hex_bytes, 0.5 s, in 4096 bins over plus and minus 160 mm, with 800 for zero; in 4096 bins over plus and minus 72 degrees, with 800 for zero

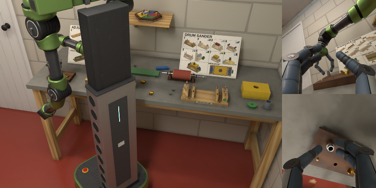R -648 1044 1757, 6 100 2, 95 -6 32, 28, tips 0 -23 146, 12 22 147, -12 22 147. L -568 1011 1537, 1 -66 75, 89 35 30, 30, tips 0 24 145, 12 -23 147, -12 -23 147. Base. Camera 1102, 0 59 81, 100 1 0

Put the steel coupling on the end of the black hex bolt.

8027FB807800800800DC580083C8018007B28018007C1801800800800800800800C23800800800800800800800800800800800800
